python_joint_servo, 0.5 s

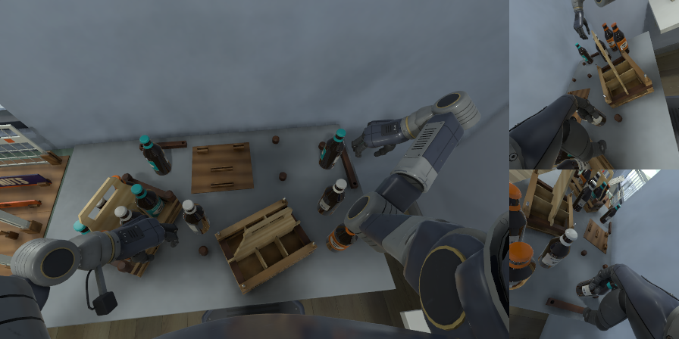R joints 22 35 25 69 21 -109 -116, 473 -384 180, 15 -11 -98, 25 96 -7, 34, tips 15 22 124, 24 71 126, 6 71 125, -10 40 66, -21 39 59. L joints -55 -58 46 127 63 -53 -45, 250 202 190, -1 0 -100, -58 81 0, 41, tips 15 -19 124, 24 -75 125, 6 -74 125, -10 -40 66, -21 -39 59. Torso joints 774. Base. Head -6 60. Camera 98 -7 798, 49 -5 -87, -10 -99 0
right.servo_j([0.392, 0.608, 0.436, 1.209, 0.360, -1.899, -2.021])
right.gripper.move(0.034)
right.move_thumb(0.015, 0.022, 0.124)
right.move_index(0.024, 0.071, 0.126)
right.move_middle(0.006, 0.071, 0.125)
right.move_ring(-0.010, 0.040, 0.066)
right.move_little(-0.021, 0.039, 0.059)
left.servo_j([-0.961, -1.007, 0.803, 2.220, 1.107, -0.927, -0.784])
left.gripper.move(0.041)
left.move_thumb(0.015, -0.019, 0.124)
left.move_index(0.024, -0.075, 0.125)
left.move_middle(0.006, -0.074, 0.125)
left.move_ring(-0.010, -0.040, 0.066)
left.move_little(-0.021, -0.039, 0.059)
torso.move(0.774)
base.move(0.000, 0.000, 0.000)
head.move(-0.100, 1.050)

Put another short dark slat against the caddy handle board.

right.servo_j([0.393, 0.613, 0.431, 1.225, 0.364, -1.916, -2.009])
right.gripper.move(0.035)
right.move_thumb(0.015, 0.021, 0.124)
right.move_ring(-0.010, 0.040, 0.065)
left.servo_j([-0.964, -1.014, 0.821, 2.238, 1.116, -0.942, -0.772])
torso.move(0.750)
head.move(-0.102, 1.049)
